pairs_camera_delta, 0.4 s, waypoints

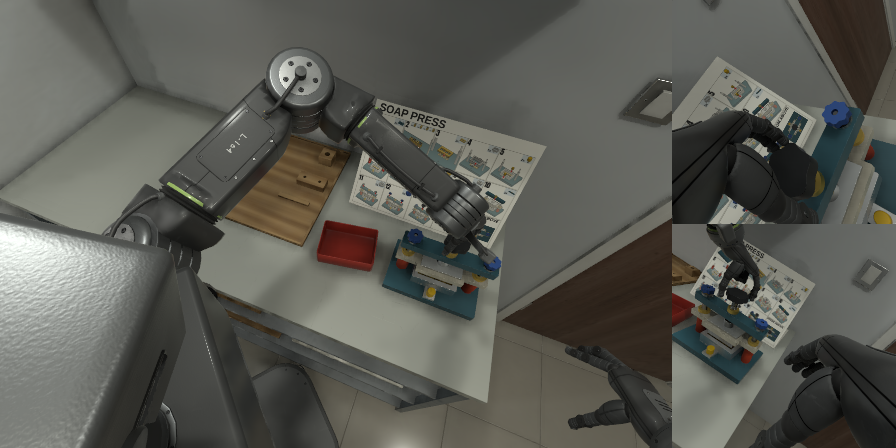R 355 241 460, -25 37 90, 32 -84 43, 81, tips 13 -10 103, 18 89 104, 3 90 105, -11 90 102, -24 88 86. L 257 36 649, -5 56 83, -77 50 -39, 67, tips 13 1 105, 20 -79 105, 5 -79 105, -8 -33 54, -18 -33 48. Base. Camera 753, 4 -55 -83

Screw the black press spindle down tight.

R: position x=+0 y=+1 z=+0 thumb thumb_x=+0 thumb_y=+0 thumb_z=+0 | L: position x=+1 y=+0 z=+1 rotation rx=+2.9 ry=-25.9 rz=-38.9 grip=-5 thumb thumb_x=+0 thumb_y=-3 thumb_z=+0 index index_x=+0 index_y=+4 index_z=+0 middle middle_x=+0 middle_y=+4 middle_z=+0 ring ring_x=+0 ring_y=-1 ring_z=+1 little little_x=+0 little_y=+0 little_z=+2 | base forward=+0 left=+0 turn_left=+0.0
